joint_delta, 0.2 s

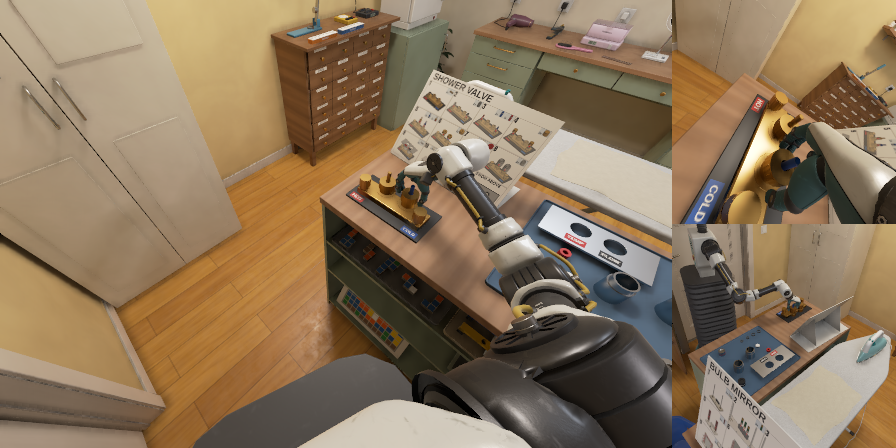R joints 15 47 88 54 -67 -14, 497 -485 69, 0 -1 -100, 98 19 -1, 61, tips 15 9 124, 24 85 125, 6 85 126, -10 40 66, -22 39 60. Torso joints 405. Base. Head -25 50. Camera 65 -39 643, 57 -27 -77, -42 -91 0

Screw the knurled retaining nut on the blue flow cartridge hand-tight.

R591498382644406197501t500500500i500500500m500500500r500500500l500500500 B500500500 E500500
